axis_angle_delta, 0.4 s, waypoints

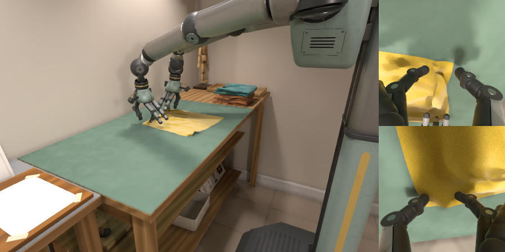R 715 -123 850, 11 7 -99, 0 100 7, 42, tips 0 -31 145, 23 103 129, 0 29 147, -23 98 133. L 717 99 853, 4 -9 -100, 100 0 4, 43, tips 0 31 145, 23 -102 129, 0 -29 147, -23 -103 129. Base. Camera 42 884 1207, 46 -81 -36, -87 -49 -1

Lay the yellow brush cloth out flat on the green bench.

right position: -1.2 -0.6 4.6; rotation: -0.16 -0.26 0.95 22.3; gripper: 4.2; thumb: 0.0 0.0 0.0; index: 0.0 0.0 0.0; middle: 0.0 0.0 0.0; ring: 0.0 0.3 -0.3
left position: -0.4 0.7 4.2; rotation: 0.19 -0.41 -0.89 20.7; gripper: 4.2; thumb: 0.0 0.0 0.0; index: 0.0 0.0 0.0; middle: 0.0 0.0 0.0; ring: 0.0 0.0 0.0
base: 0.0 0.0 0.0
